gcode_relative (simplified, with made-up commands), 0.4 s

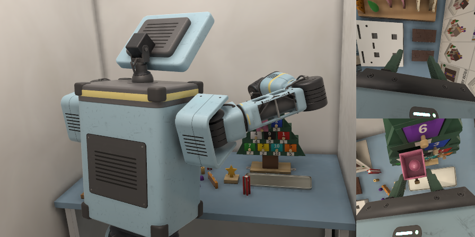R 539 -188 242, 44 15 -88, 34 -94 0, 49. L 346 234 192, -5 31 -95, 99 14 -1, 62. Base. Camera -931 -794 765, 78 55 -28, 56 -83 -8

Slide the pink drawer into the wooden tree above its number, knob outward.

T1 G91 G1 X4.1 Y1.6 Z-1.3 A0.3 B-0.5 C0.0 S44.6
